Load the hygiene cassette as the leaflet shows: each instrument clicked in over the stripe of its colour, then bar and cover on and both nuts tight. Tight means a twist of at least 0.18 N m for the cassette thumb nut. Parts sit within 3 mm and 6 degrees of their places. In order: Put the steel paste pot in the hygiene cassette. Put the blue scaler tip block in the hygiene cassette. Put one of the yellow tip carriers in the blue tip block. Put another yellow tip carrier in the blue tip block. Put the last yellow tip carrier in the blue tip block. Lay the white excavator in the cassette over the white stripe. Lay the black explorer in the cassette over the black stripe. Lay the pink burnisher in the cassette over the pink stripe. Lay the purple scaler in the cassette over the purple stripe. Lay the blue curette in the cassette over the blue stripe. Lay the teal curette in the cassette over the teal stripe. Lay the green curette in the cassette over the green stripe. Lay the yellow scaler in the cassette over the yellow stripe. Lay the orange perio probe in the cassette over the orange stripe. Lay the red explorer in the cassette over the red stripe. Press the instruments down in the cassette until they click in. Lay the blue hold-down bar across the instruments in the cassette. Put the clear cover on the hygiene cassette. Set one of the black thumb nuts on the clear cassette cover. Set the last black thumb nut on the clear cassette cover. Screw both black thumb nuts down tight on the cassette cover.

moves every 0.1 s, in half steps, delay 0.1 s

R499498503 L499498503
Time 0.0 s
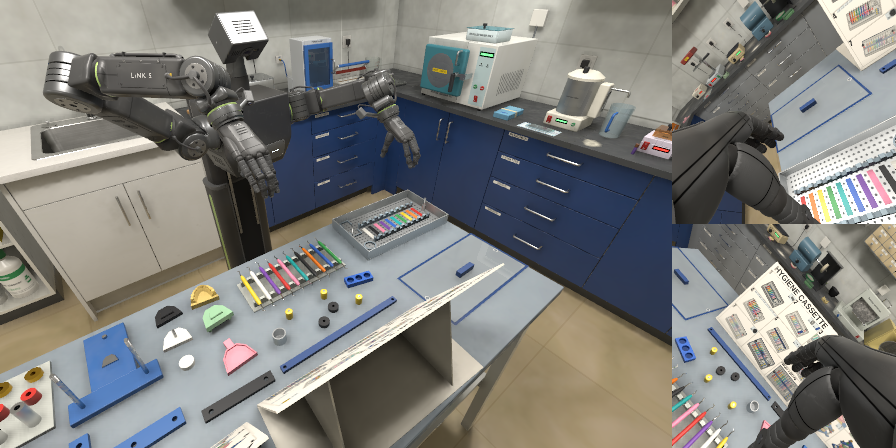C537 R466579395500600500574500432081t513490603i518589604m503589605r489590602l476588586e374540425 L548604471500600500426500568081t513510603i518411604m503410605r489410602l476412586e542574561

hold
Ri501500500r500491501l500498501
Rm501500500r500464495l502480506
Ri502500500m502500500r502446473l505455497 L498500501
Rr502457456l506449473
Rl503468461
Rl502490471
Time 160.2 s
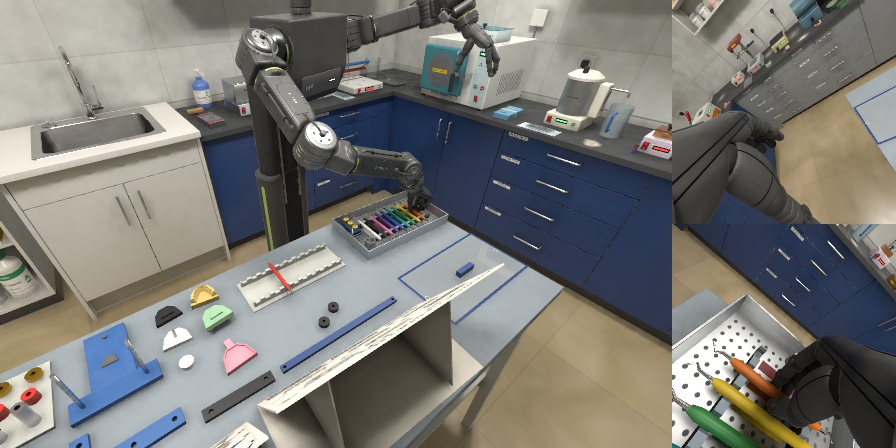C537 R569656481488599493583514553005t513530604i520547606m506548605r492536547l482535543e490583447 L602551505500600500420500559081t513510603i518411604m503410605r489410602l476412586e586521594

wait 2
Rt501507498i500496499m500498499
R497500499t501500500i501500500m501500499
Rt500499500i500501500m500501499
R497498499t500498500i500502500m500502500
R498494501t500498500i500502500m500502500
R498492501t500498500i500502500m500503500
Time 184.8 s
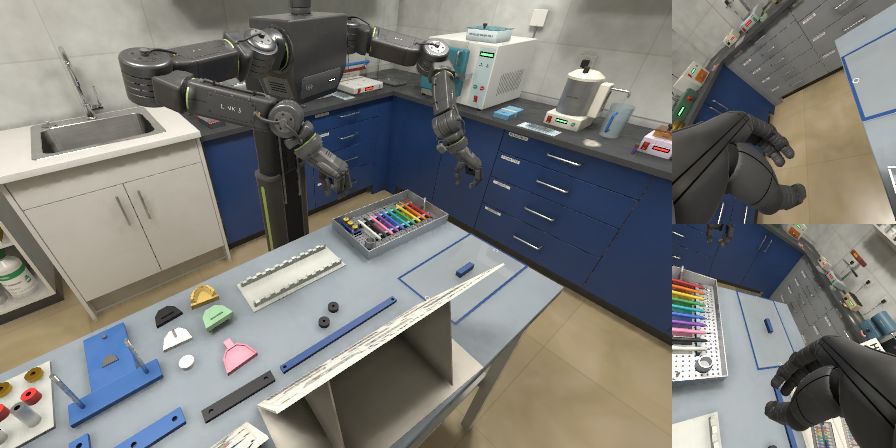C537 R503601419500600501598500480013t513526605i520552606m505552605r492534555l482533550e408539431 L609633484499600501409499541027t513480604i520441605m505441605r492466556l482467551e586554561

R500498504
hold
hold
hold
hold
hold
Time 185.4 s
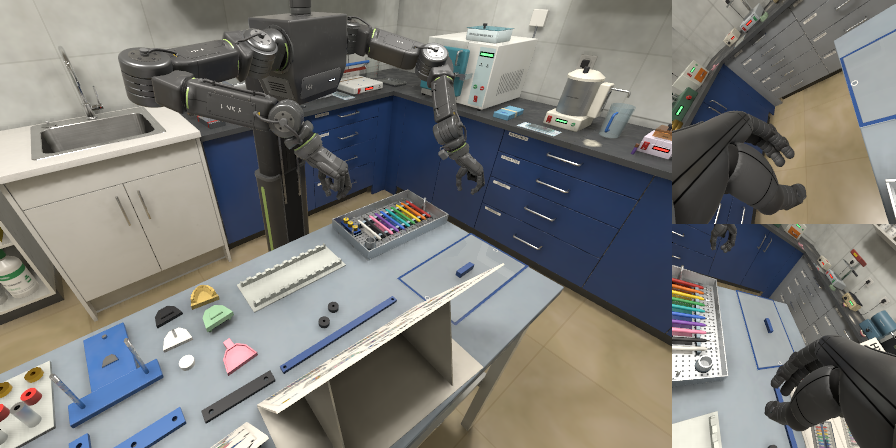C537 R503600419500600501598500480013t513526605i520552606m505552605r492534555l482533550e408539431 L610635481500600500409500540027t513480604i520441605m505441605r492466556l482467551e585555558

L500498504
L501496506
hold
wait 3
B500498498
B501491491
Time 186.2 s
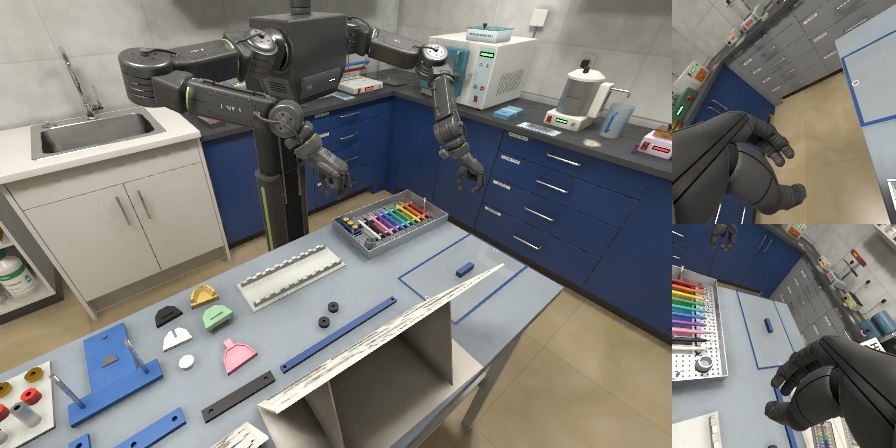C537 R503600419500600501598500480013t513526605i520552606m505552605r492534555l482533550e408539431 L610635481500600500408500540027t513480604i520441605m505441605r492466556l482467551e585555559

B503481481
B505471470
B505462461
B506454453
L493498499 B506447446
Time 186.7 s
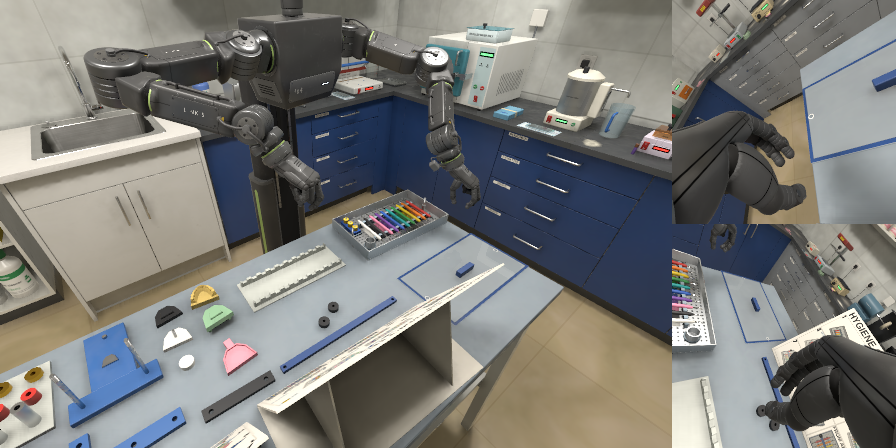C537 R484600404500600501596500470013t513526605i520552606m505552605r492534555l482533550e393539426 L596635456499600500413500549027t513480604i520441605m505441605r492466556l482467551e580555539

B507443442
B507440439
B507439438
B506440438
B506443441
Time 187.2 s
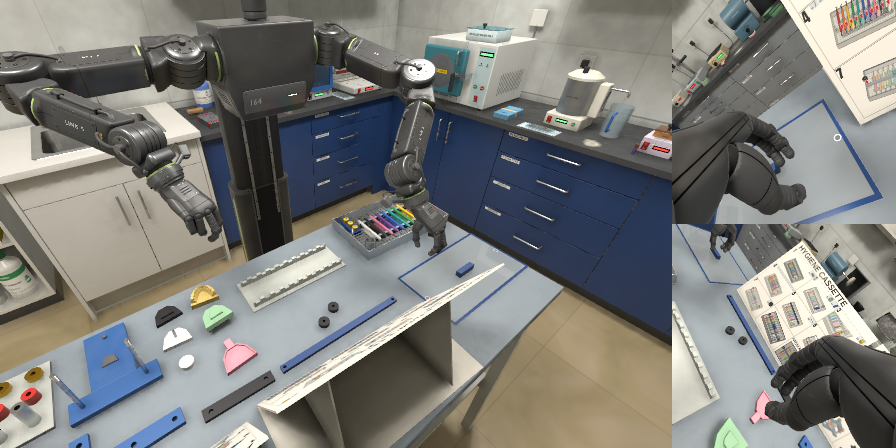C537 R435601378500600501587500451013t513526605i520552606m505552605r492534555l482533550e352539420 L556635404500600500426500567027t513480604i520441605m505441605r492466556l482467551e559555490

B506448446
B506454453
B505461460
B504470469
B503480479
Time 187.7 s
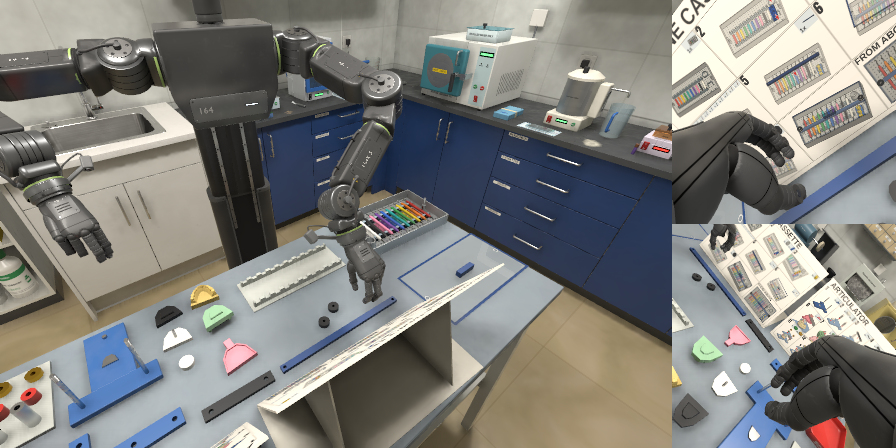C537 R391601365501600501577500436013t513526605i520552606m505552605r492534555l482533550e316539421 L515635370500600500439500579027t513480604i520441605m505441605r492466556l482467551e533555452

B502490490
hold
hold
hold
hold
